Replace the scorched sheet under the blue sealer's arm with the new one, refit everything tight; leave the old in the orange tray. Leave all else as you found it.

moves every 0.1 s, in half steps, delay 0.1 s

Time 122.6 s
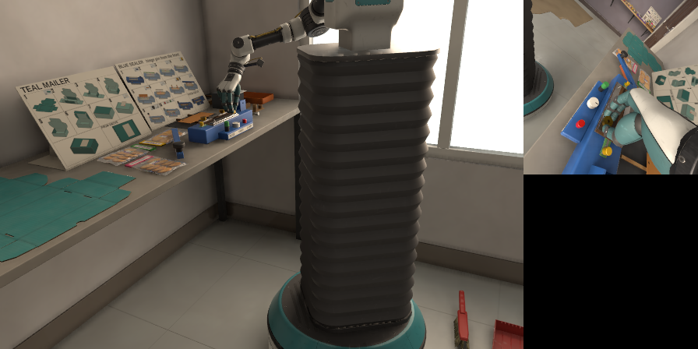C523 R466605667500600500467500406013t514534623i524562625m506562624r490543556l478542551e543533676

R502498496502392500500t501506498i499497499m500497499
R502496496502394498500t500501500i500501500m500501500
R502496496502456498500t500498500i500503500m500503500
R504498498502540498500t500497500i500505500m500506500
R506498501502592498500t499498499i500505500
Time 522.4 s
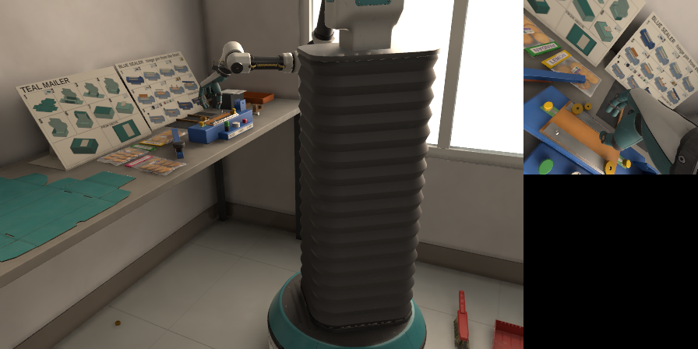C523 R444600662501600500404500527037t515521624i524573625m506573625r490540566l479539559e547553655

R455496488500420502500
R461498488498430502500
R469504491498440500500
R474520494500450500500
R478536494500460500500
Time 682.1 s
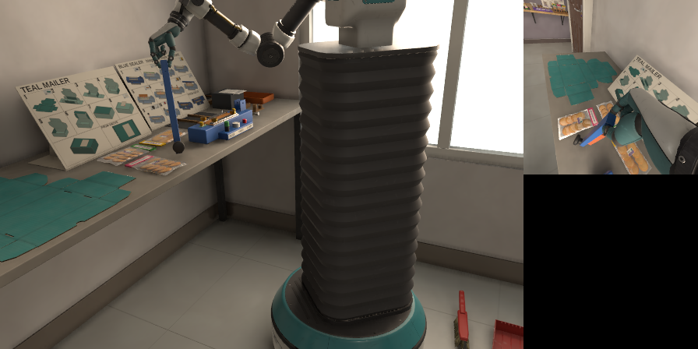C523 R418551607510593463403500475005t515533624i516561625m507545563r490543556l478542551e506549639

R511504473
R507506487
R504508496
R499506508502500500500
R498506518504500502500
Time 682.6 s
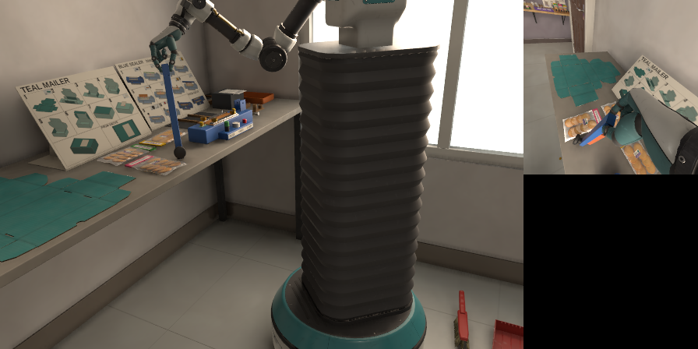C523 R420554602509593463403500475005t515533624i516561625m507545563r490543556l478542551e507550635

R495510534508500503500
R492516547510500503500
R489522555512500501500
R489526557514500501500
R491530555514500503500
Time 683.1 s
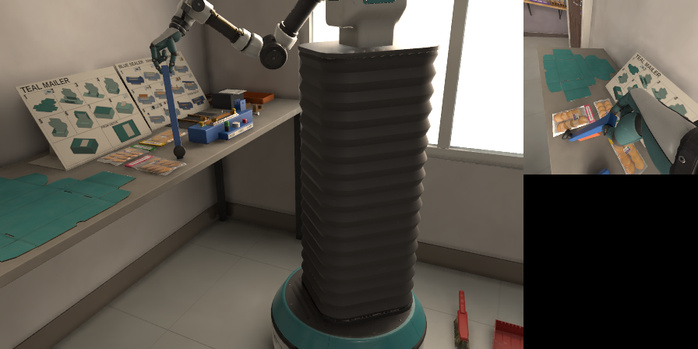C523 R417557613507595470403500475005t515533624i516561625m507545563r490543556l478542551e507548643

R493534554514500503500
R493534552514500503500
R493536550514500503500
R493536550516500503500
R494538548516500503500
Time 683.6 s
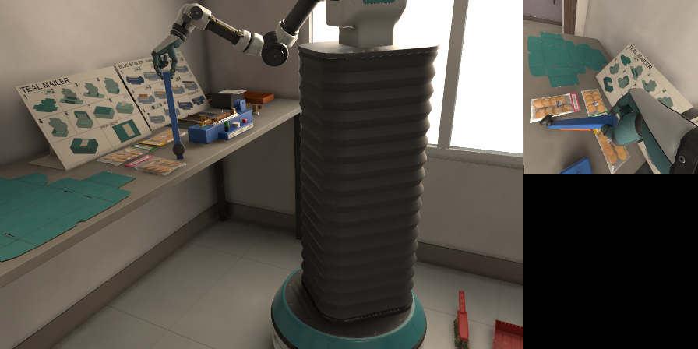C523 R414565627505598481403500475005t516533624i516561625m507545563r490543556l478542551e510547650

R492538547514500503500
R494540546514500503500
R494544544514500503500
R494546540514500503500
R495546538514500505500t502529487i505473488
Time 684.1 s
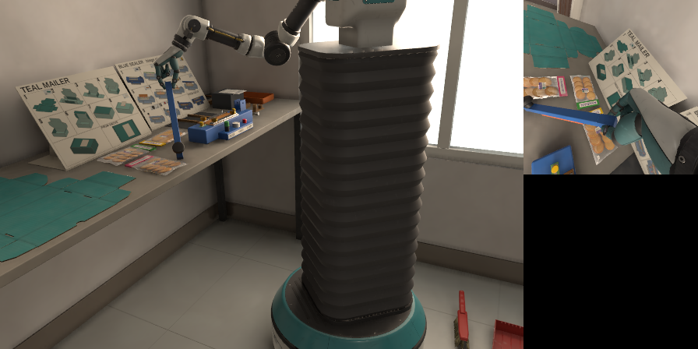C523 R412576640503600492403501475005t517533624i516561625m507545563r490543556l478542551e512547652

R495548536512500505500t503532485i506471486
R495550534510500503500
R495552534t502529487i505473488
R495554532t503532485i506470485
R495556530
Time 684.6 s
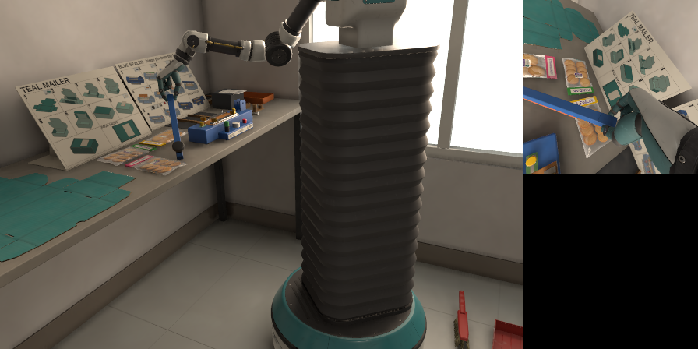C523 R410590649501600499403500475005t516533624i516561625m507545563r490543556l478542551e512548652

R496558526
R496556522
R496552518
R499546514
R499540512
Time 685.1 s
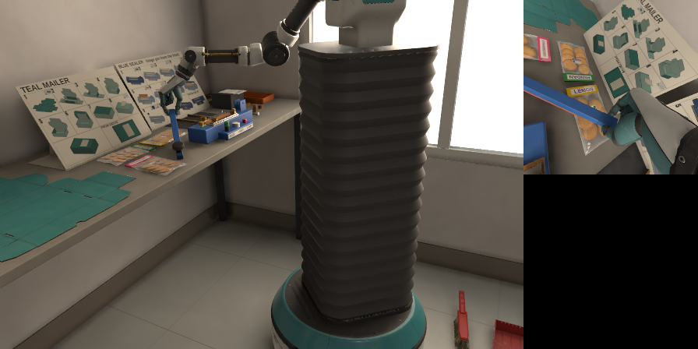C523 R409605655501600499403500475005t516533624i516561625m507545563r490543556l478542551e509547649

R501536506
R505526494t502529487i505473487
R508516481t502531486i505471486
R509508473t503532485i506470485
R511504471t502529487i505473487
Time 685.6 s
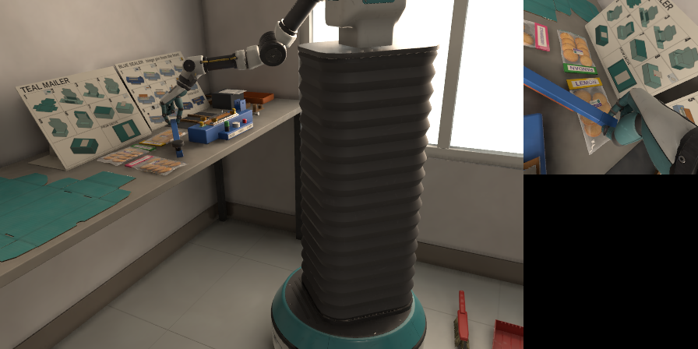C523 R409613655501600499403500475005t516533624i516561625m507545563r490543556l478542551e509548646

R511502471t502532485i505470485
R511506473t502526490i504476490m500500499
R506508478t501518494i503484494r500501499l500500499
R505512486t499516495i500485495
R505512494t496520493i496482493
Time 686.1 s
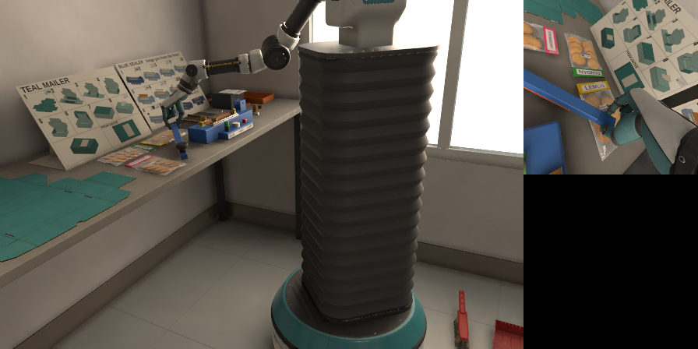C523 R410615649500600499403500475005t520532624i522561625m507545562r490543556l478542551e510550644

R502510500t500519493i500483494
R500510500t503515495i502487496
R500510500r500499500l501500501
R502504498i502486495
hold
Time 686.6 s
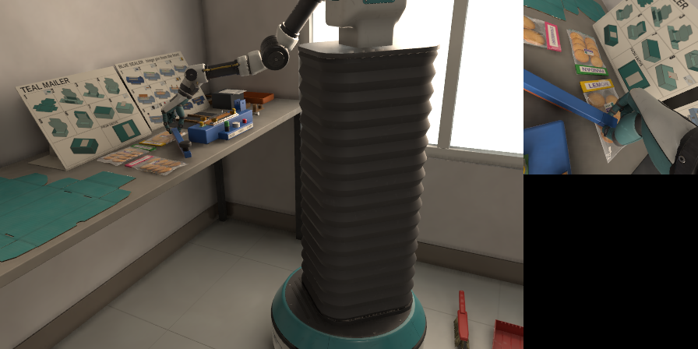C523 R410619649500600499403500475006t514532624i517562625m507545562r490543555l478542550e509550642

R504500498t503518494i502482494
Rt504522492i503479492m500500501
Rt505525490i504476490
Rt506530487i505472487
Rt506533485i506469485
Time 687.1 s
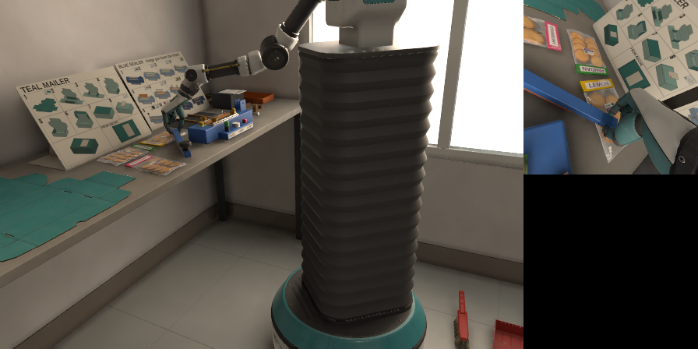C523 R410619649500600499403500475005t514533624i516561625m507545563r490543555l478542551e509550642

Ri506470485
hold
hold
Rt503517494i503484494
Rt500501500i500500501
Rt500498500i500502500
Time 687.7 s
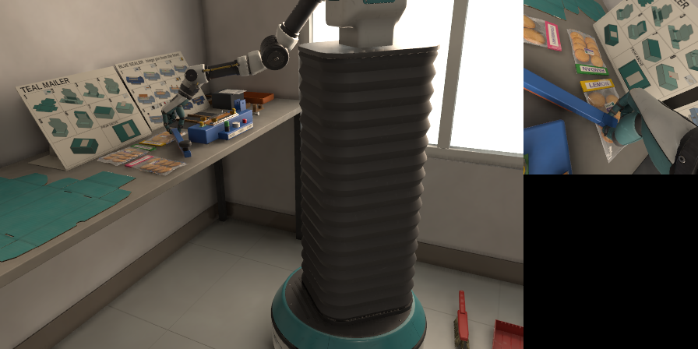C523 R410619649500600499403500475006t514532624i516562625m507545563r490543555l478542551e509550642

Rt500496500i499504500
hold
hold
hold
Rt501499500m500498503r500498504l500498504
Rt501489500i500510500m500497505r500499503l500499503
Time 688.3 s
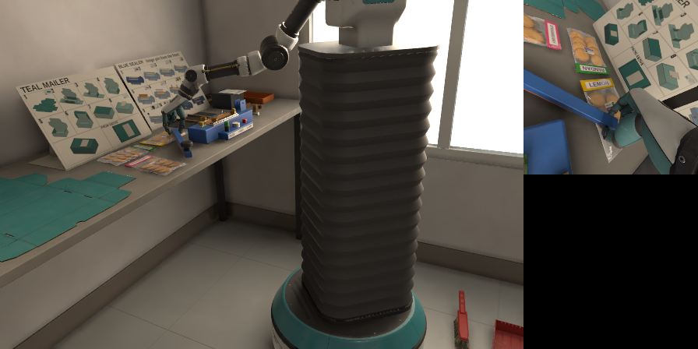C523 R410620649500600499403500475012t514528624i515566625m507545563r490543555l478542551e509550642

Rm500500506r500498507l501498506
Rm500500504r500499504l500500503
Rm500501506l500500503
Rr500500502l500500502
Rm500500504r500500502
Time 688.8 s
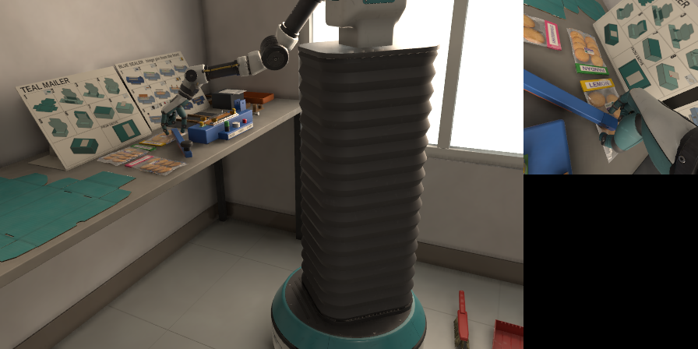C523 R410620649500600499403500475027t514518624i515576625m507543571r490541562l478540557e509550642

R502488498r500500502
R502474498r500500502l501500501
R504460500r500500502
R504456500
R502448500l500499501
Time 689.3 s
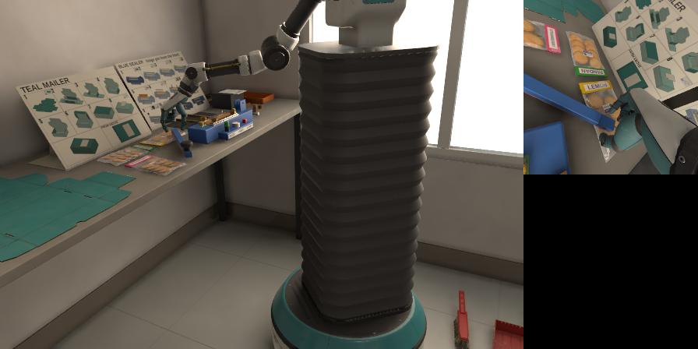C523 R410615649500600500403500475027t514517624i515576625m507543574r490540565l479540559e511550644

R502440498
R504440498
R504450498
R504468498
hold
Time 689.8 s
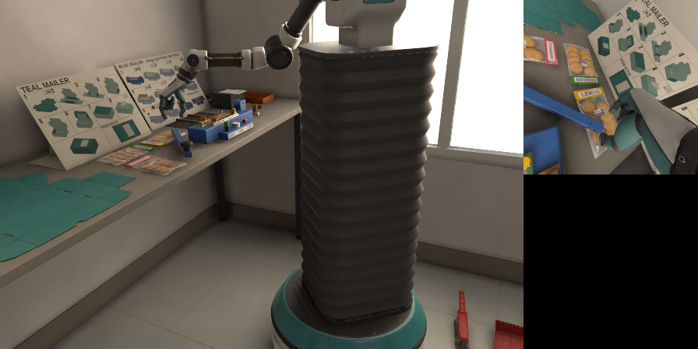C523 R411602649500600500403500475027t515517624i515576625m507543574r490540566l478539560e513550648

hold
hold
R500496498
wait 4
Rt500499501i500502501
Rt501493502i500509502
Rt501483502i500519501
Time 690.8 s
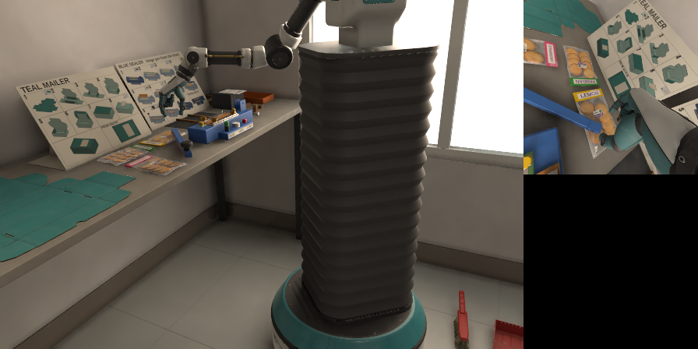C523 R411602649500600499403500475031t515515625i515579626m507543574r490540566l478539560e513550648

Rt500476499i500525498
Rt500478497i500520496
hold
hold
hold
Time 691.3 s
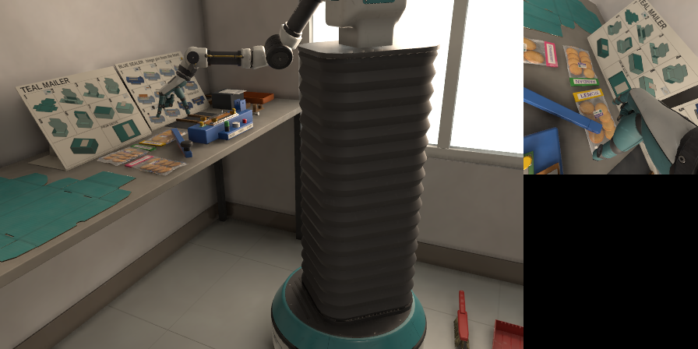C523 R411602649500600499403500475069t515488623i515601625m507543574r490540566l478539560e513550648

hold
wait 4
R506480499502502500500t500514501i500493500
R512466497t500517499i500489500
R527466494500506500500t500516496
R541476492500510500500t500512489i500490491
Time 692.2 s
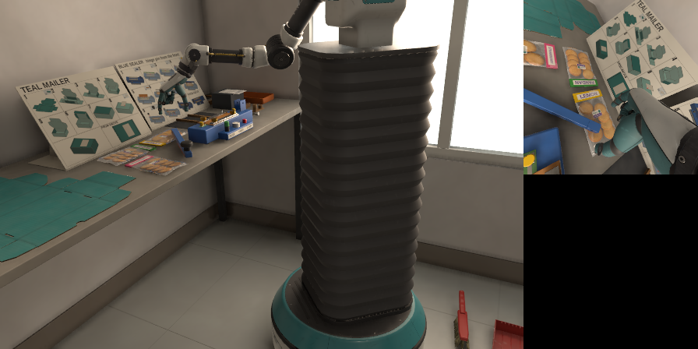C523 R413597648500600500403500477048t515504622i515591625m507543574r490540566l478539560e516551650

R561486488500514500500t501512485i501488483
R578488483500516500500t501511487i501489483
R598490479500522500500i501491490
R613488476500526500500i501497497
R625488475500528500500t500504499i500495500
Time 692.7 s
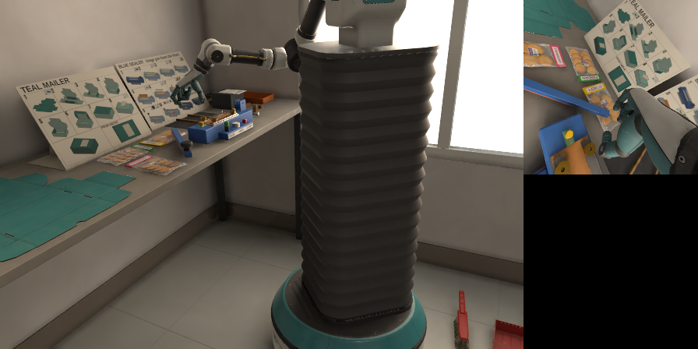C523 R433595644500600500400500493026t516518606i516575608m507543574r490540566l478539560e537555657

R631488474500530500500i500498499l500500499
R633490474498530498500i500497500l501500500
R631490476498530498500t500501500
R617490477500526498500
R603490477500524498500i500498500
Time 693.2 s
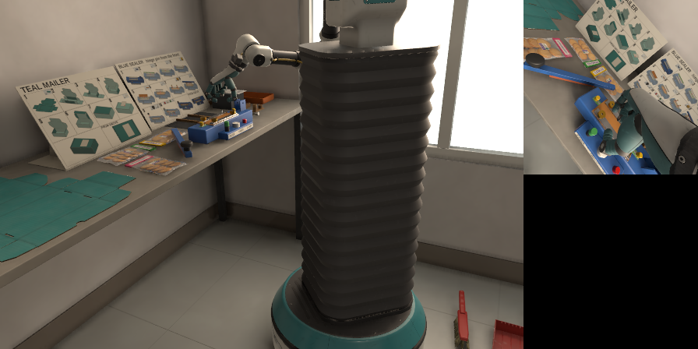C523 R465592639499600500402499518021t516522606i517572608m507543574r490540566l479539560e566556657

R582494479500518498500i500501500
R566496484500514498500i500501500
R545496490500512498500i500501500
R531496493500508498500
R514498495
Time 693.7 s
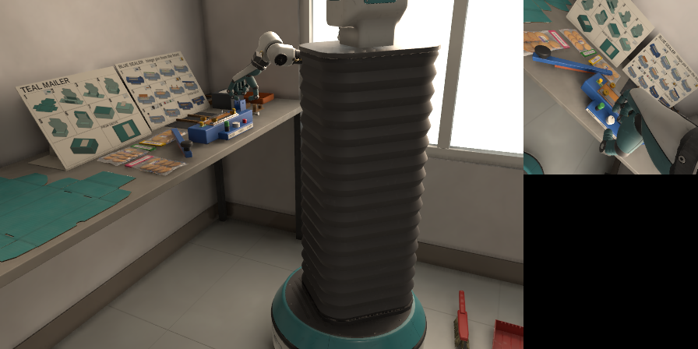C523 R481591636500600500405500530021t516521606i517572608m507543574r490540566l479539560e581557647

hold
hold
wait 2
R496498496
R495500493
hold
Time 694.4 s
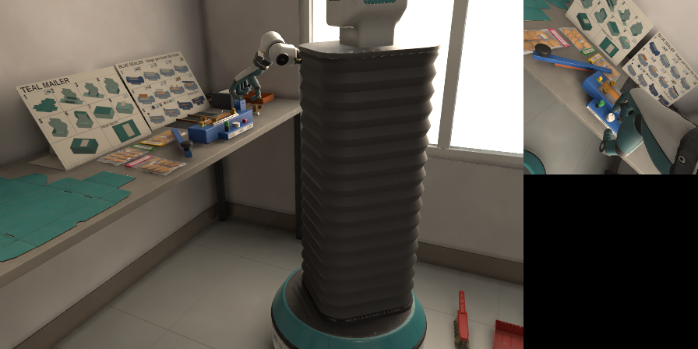C523 R481591635500600500405500530021t516521606i517572608m507543574r490540566l479539560e581557646

hold
hold
B501501500
B504507500
B508516501
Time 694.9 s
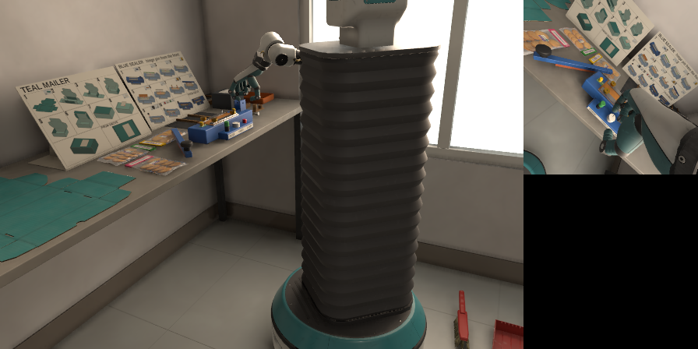C523 R481592635500600499405500530021t516521606i517572608m507543574r490540566l479539560e581557644

B513525502
B517533503
B521541503
B525547503
B527552504
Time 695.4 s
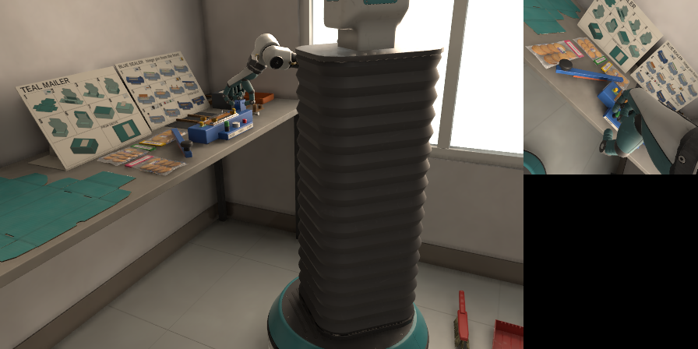C523 R475591612500600500404500530021t516521606i517572608m507543574r490540566l479539560e575558621

B529556504
B531559504
B531560504
B530558504
B529556504
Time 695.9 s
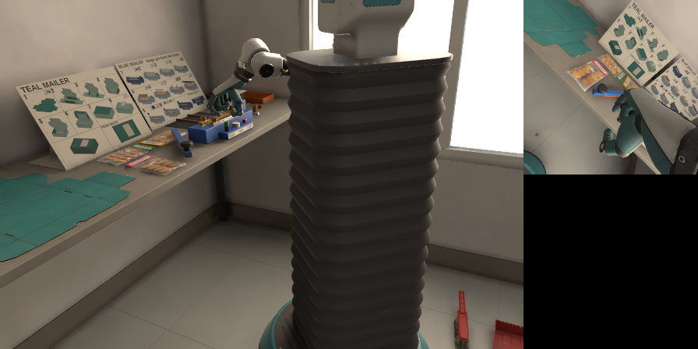C523 R466591575500600500404500528021t516521606i517572608m507543574r490540566l479539560e566557588

R500498502 B528553504
B525548504
B522541503
B518534502
B513526502
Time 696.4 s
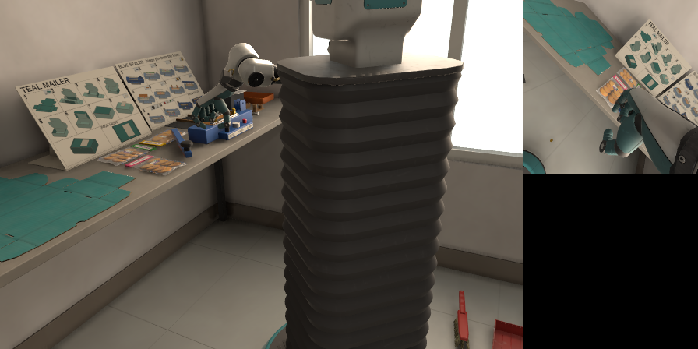C523 R459591546500600500404500527021t516521606i517572608m507543574r490540566l479539560e559557562

B509518502
B505509501
hold
hold
hold
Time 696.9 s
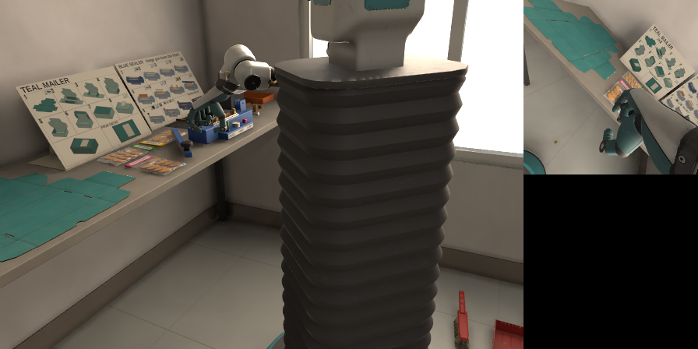C523 R458591541500600500404500526021t516521606i517572608m507543574r490540566l479539560e558557556

hold
hold
hold
hold
hold
